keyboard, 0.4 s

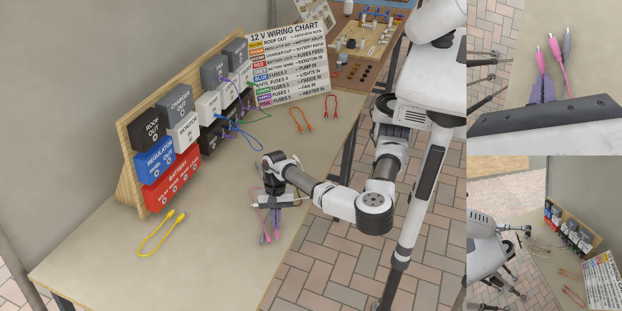R 93 1036 967, 1 97 -26, -100 0 -4, 3. Base. Camera 1051, -3 61 79, 100 4 0

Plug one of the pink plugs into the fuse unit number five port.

> z21
